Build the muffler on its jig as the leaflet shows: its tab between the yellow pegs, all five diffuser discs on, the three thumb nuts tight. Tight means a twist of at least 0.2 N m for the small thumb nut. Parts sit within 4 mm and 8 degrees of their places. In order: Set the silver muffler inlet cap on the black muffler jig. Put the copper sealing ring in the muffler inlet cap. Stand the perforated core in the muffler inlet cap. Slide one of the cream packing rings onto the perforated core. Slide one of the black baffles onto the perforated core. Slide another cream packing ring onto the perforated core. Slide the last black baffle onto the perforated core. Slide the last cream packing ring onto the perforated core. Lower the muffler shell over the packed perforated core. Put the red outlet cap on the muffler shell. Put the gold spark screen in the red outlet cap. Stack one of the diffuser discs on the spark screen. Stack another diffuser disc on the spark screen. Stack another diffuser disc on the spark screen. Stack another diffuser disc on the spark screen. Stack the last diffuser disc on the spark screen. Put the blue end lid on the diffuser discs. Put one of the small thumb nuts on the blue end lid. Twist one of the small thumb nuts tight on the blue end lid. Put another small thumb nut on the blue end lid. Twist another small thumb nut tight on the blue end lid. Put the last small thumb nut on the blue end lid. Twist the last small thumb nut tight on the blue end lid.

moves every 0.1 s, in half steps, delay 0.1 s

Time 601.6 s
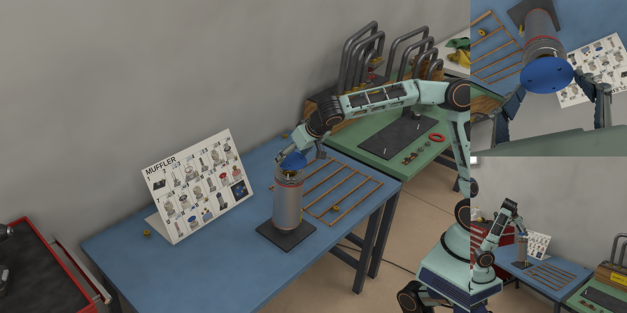C535 R545703545472586543416500446105e651632519

R499530497
R500522500
R500518500
R500520500
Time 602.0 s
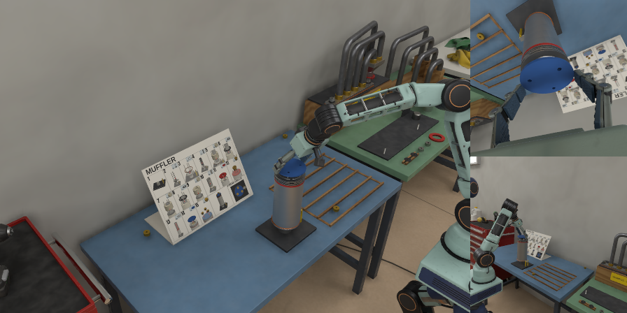C535 R545709544473586543416501446105e650633520

R500528500
R502532501
R500526500
hold
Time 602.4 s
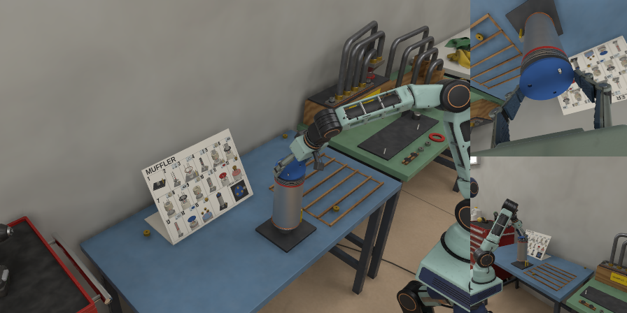C535 R545713545473586543416501446104e649633521

hold
hold
R501504498500500500510
R501504498500500500507
hold
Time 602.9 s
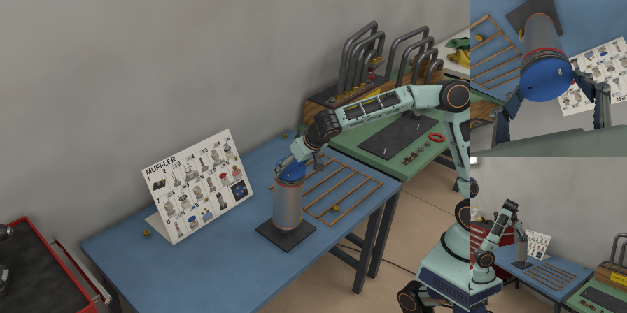C535 R545713545473586543416501446103e649633521

hold
hold
R500498500
hold
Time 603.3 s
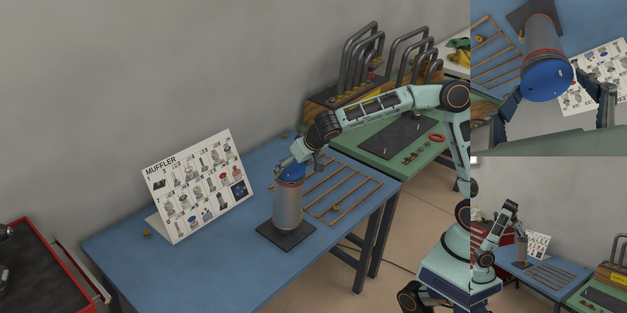C535 R545713544473586543416501446113e649633521

hold
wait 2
R500498500500500500508
hold
R499496502502500497500
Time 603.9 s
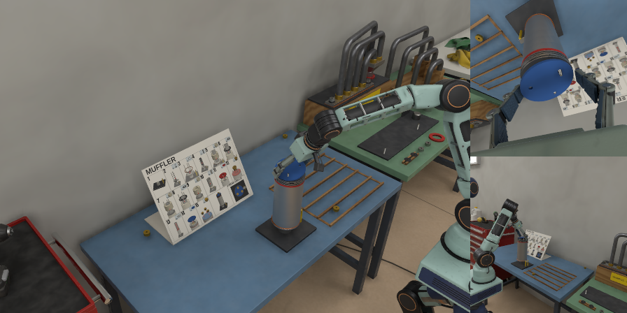C535 R545713544473586543416501446112e649633521

R499494502505500492500
R498494499507500490500
R498496499507500490500
R500496500507500490500
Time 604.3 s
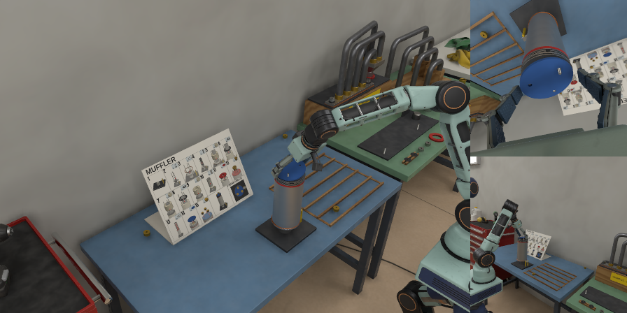C535 R544712544478586546416507446118e646634521

R497496501507500490500
R497494501508500491500
R497494501509500489500e477512502
R498494499507500490500
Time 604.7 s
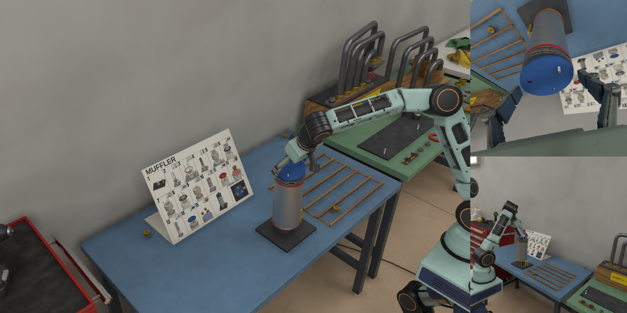C535 R544711545484585551417517447118e642636520

R498496499505500492500
R500498500
hold
hold
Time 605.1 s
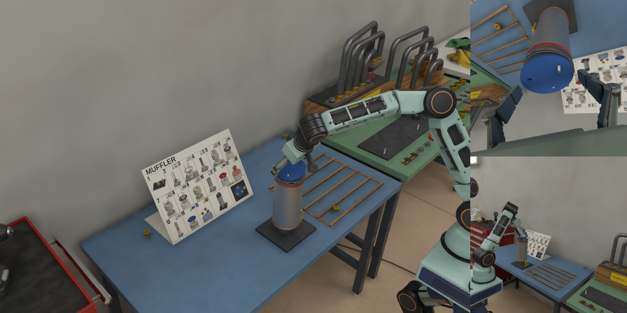C535 R544710544489584553418523447118e638638520

hold
hold
R500500500500500500483
hold
hold
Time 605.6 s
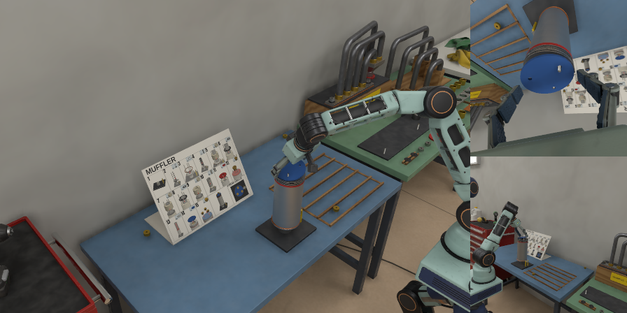C535 R544710545489584553418522447112e638638520

hold
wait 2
R502500501499500502495
R502498501495500504500
R500498500491500506500
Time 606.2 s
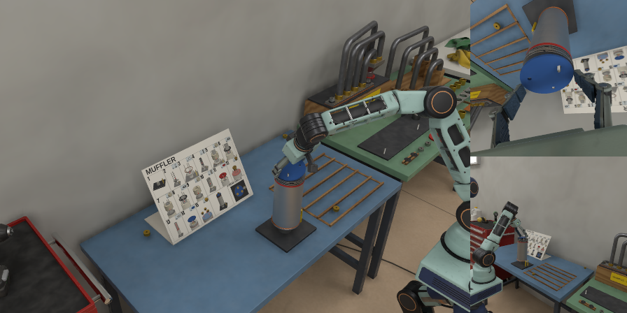C535 R544710544488584553418522447104e638638520

R502496501491500506500
R500496500493500507500
R500496500493500507500
R501496503493500507500
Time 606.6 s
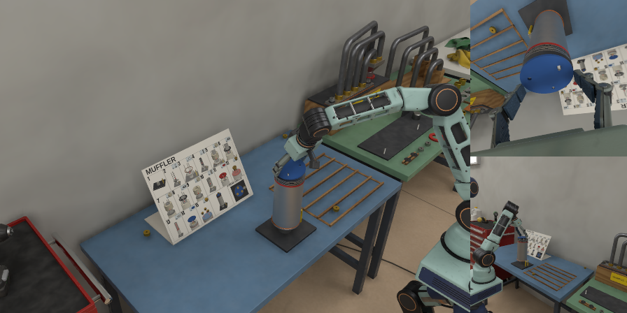C535 R544709545484586548417514446104e642637521

R502496501493500507500
R500498500491500506500
R500498500491500506500
R501500503493500507500
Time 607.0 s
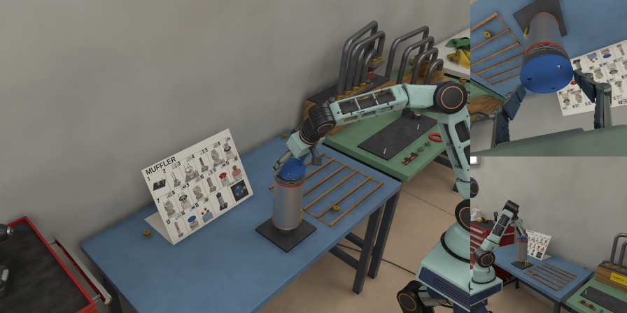C535 R544709545479588542417507445104e645635522

R502500501493500507500
hold
R502500501497500501500
R500500500
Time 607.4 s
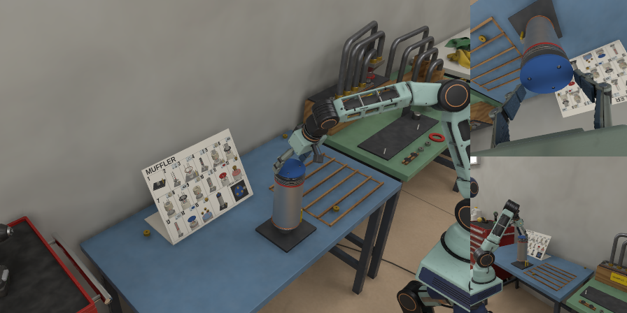C535 R544709545475589538416500445104e649634523

hold
hold
hold
R500508500
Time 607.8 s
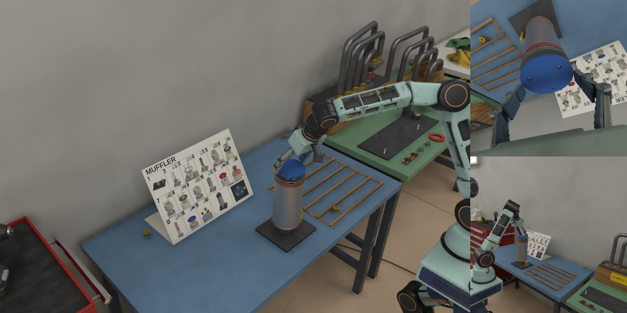C535 R544709545475589537417500445104e649634523

R500516500
R500518500
R501514498
R500508500
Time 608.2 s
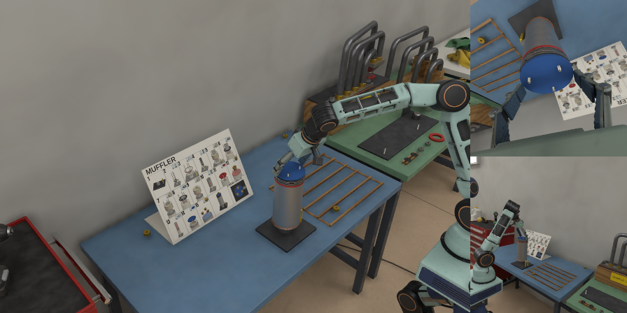C535 R544712545475589537417500445104e648635523

R500502500
hold
hold
R500500500500500500516
R500498500
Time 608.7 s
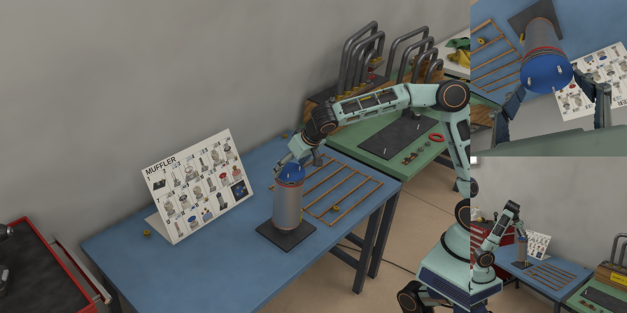C535 R544713545475589537417500445104e648635524

hold
R502492504
R509474520e516498505
R519456541e526496507
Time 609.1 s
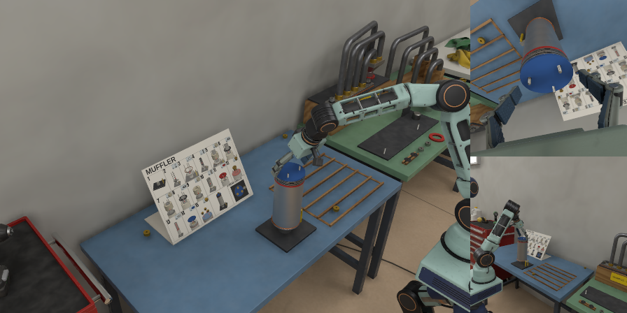C535 R544712545475589537417500445121e648635523

R531462570500502500500e533494512
R538476589e534496517
R541494598500504500500e534502522
R544506598500506500500e529506526
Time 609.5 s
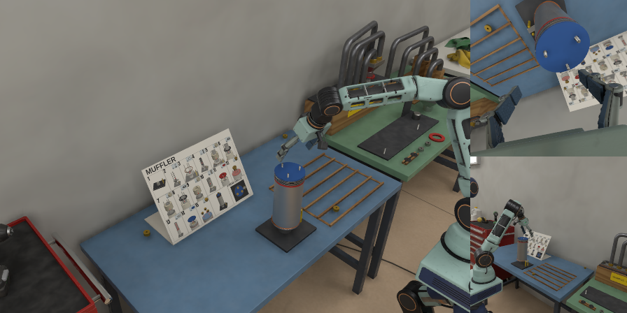C535 R550704559475589538416500446121e655634526

R541522591
R534532579501504498500
R524536551
R511530526500502500500
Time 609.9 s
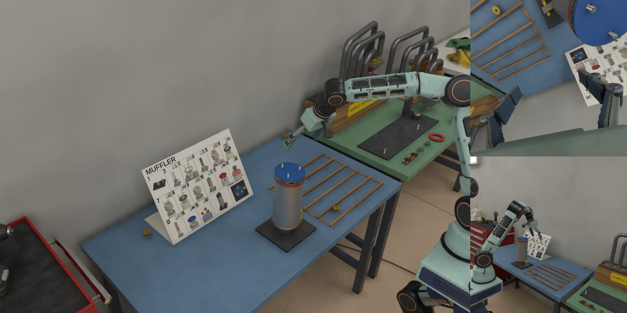C535 R559709579477590538414500448121e660636532

R506518509
hold
hold
hold
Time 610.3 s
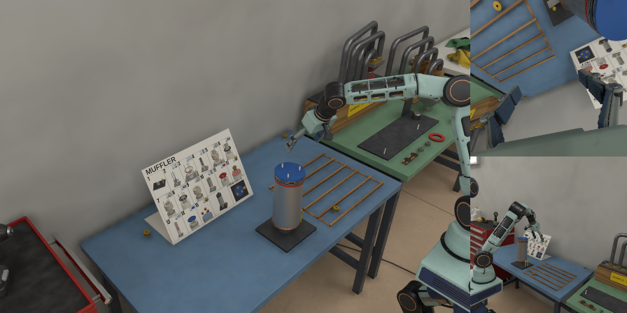C535 R561713583477590538414500449121e661636533

hold
B504500500
B514500500
B527500500
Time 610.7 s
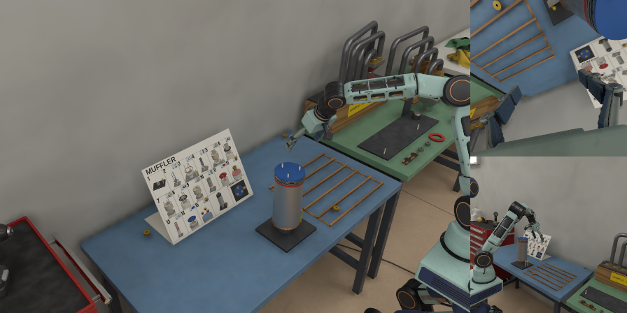C535 R560713583477589538414500449121e661636534

B540500500
B551500500
B558500500
B560500500
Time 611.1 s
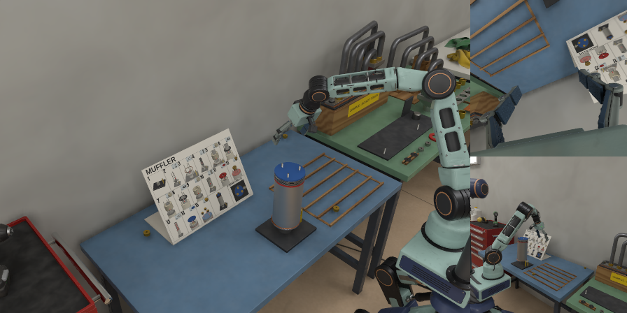C535 R548713597477589538414500449121e650636545

B558499500
B554499500
B546500500
B535501500
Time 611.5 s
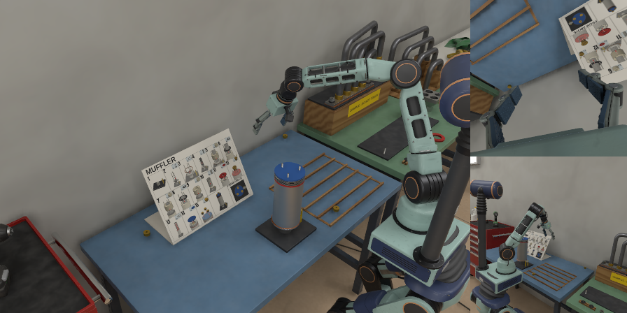C535 R531713616477590538414500449121e632636564

B522500500
hold
hold
hold
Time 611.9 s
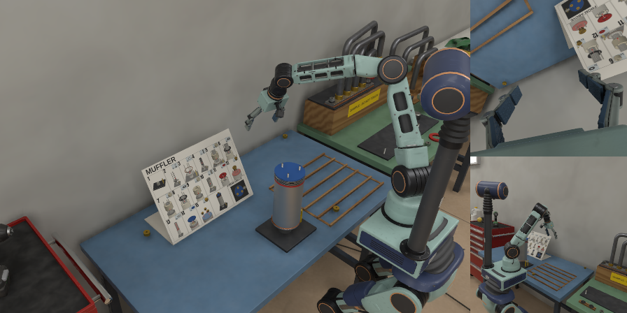C535 R525713621477590538414500449121e625636572

hold
hold
hold
R502502504
R513516528
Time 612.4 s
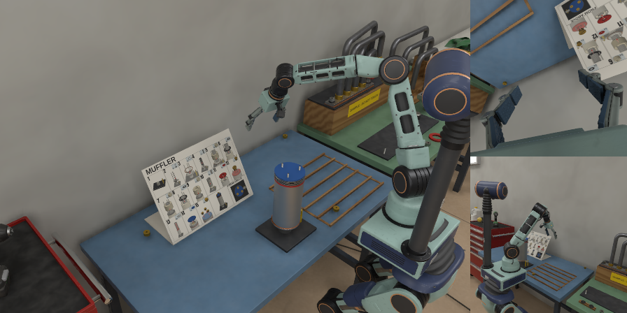C535 R525713621477590538414500449121e625636572

R525532554500502500500
R532544576
R537548586500504500500
R540550590e515532547
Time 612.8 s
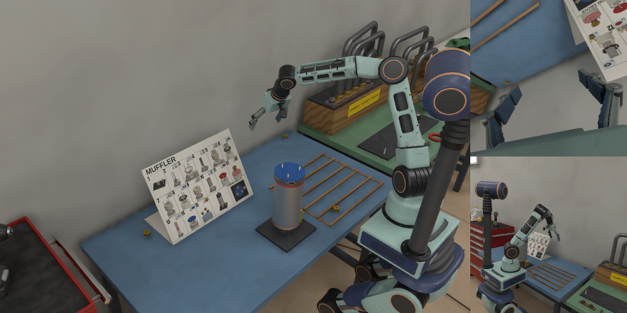C535 R530719631478590538413500450121e627639576

R538550589500504500500
R541550588500504500500
R541552588500504500500
R539550587500506500500
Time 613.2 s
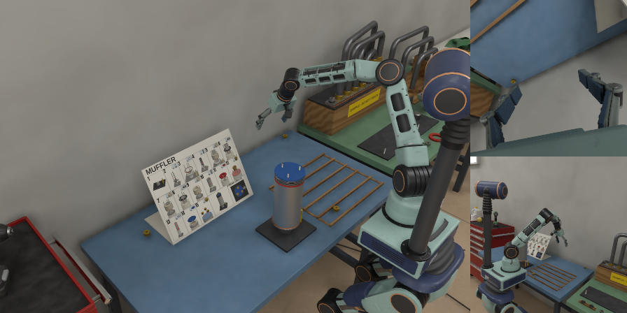C535 R539730651479590538412500453121e630646586

R540550590e510548544
R540550590500504500500e511554545
R541550588500506500500e506554542
R540550590
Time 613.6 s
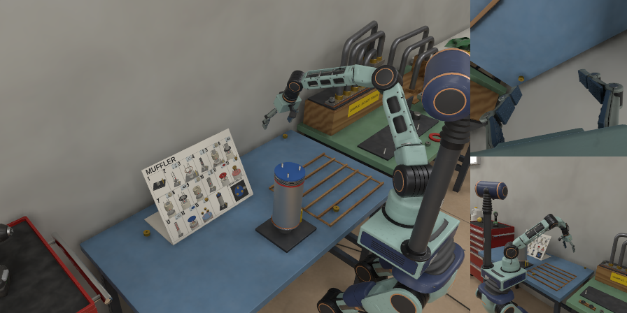C535 R547741670481590538410500455121e631657596

R538550589502504501500
R541552591503504499500
R539550587501504498500
R537546583500504500500
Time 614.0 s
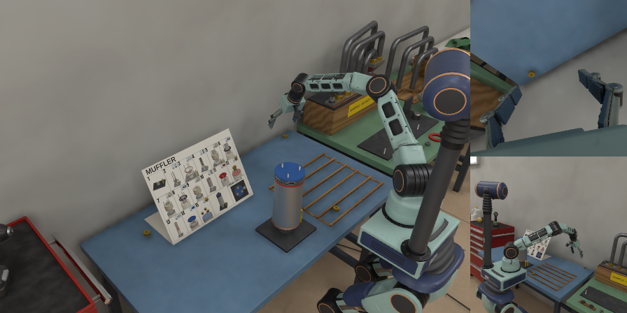C535 R556753690482591538409500458121e631670604

R534544577502504501500
R524532558
R515520536503502499500
R505508518
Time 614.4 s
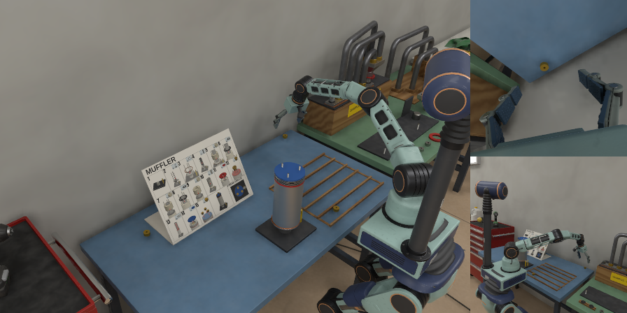C535 R564762706483591538408500460121e628685610

R501502506
hold
hold
hold
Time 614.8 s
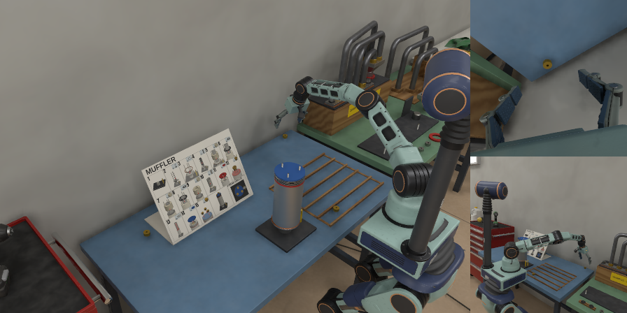C535 R565764708484591539408500461121e627687610

hold
hold
hold
R498498499
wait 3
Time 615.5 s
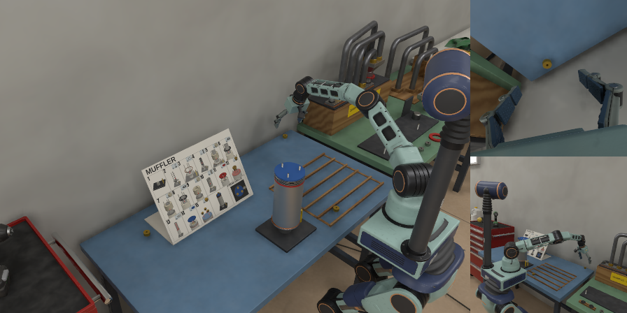C535 R564763708484590539408500461121e627687610

R498530503500500500460e500524507
R495560508500500500460
R495576508500500500460
R497564505500500500460
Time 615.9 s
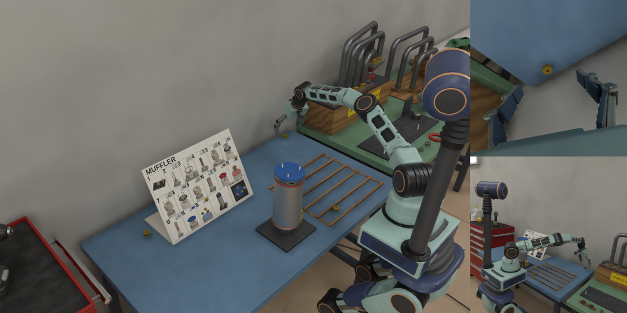C535 R564772709484591539408500461108e626692611

R501548503500500500460
R499532502500500500460
R498514499502500501468
hold
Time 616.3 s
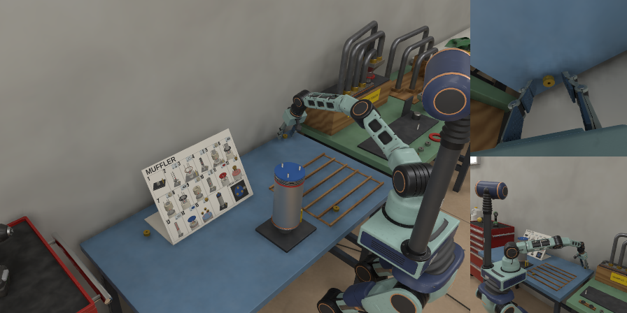C535 R563781710484591539408500461052e624698612

hold
hold
hold
R500500500500500500471
hold
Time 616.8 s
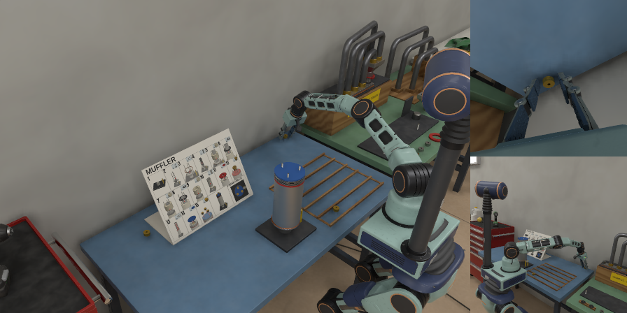C535 R563781709483590539408500461040e625698612

hold
hold
hold
hold
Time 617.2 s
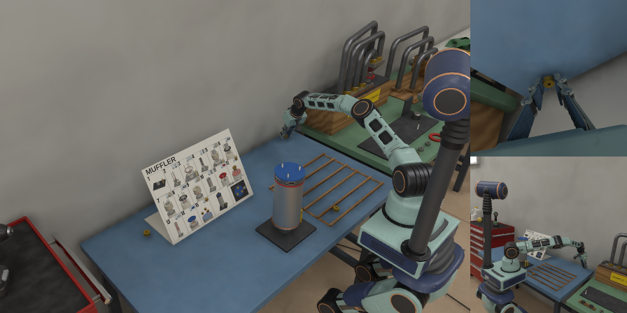C535 R563781709483590539408500461024e625698612

R500484496
R498454484
R496426469500494500500
R494418451498482499500
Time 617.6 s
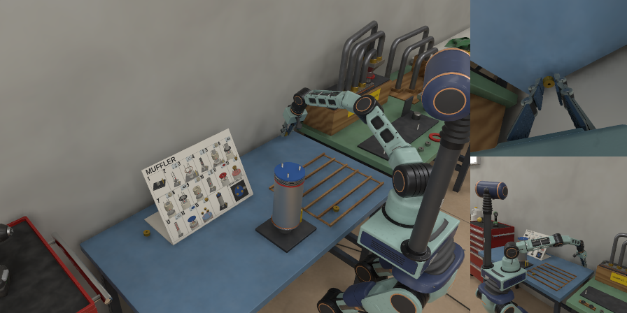C535 R563775707483590540408500461024e626693612

R489418436498474499500e553426484
R488422426497472501500
R489426421497468501500
R487430420498466499500
